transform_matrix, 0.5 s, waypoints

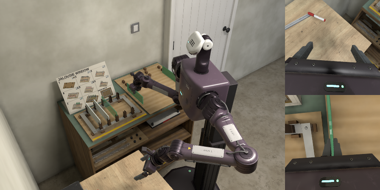R 304 -591 73, 11 -33 -94, -94 -34 1, 6. L 474 273 265, 56 -32 -77, -50 -87 0, 110. Base. Camera 649 1083 1425, -18 -75 -63, -97 25 -2
right matrix: 0.325 -0.939 0.112 0.304 -0.880 -0.344 -0.327 -0.591 0.345 0.008 -0.938 0.073; gripper: 0.006
left matrix: 0.664 -0.500 0.556 0.474 -0.382 -0.866 -0.323 0.273 0.643 0.002 -0.766 0.265; gripper: 0.110
base: 0.000 0.000 0.000

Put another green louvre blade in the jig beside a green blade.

right matrix: 0.325 -0.939 0.113 0.304 -0.880 -0.344 -0.327 -0.591 0.346 0.006 -0.938 0.105; gripper: 0.000
left matrix: 0.663 -0.500 0.557 0.474 -0.382 -0.866 -0.323 0.273 0.644 0.002 -0.765 0.265
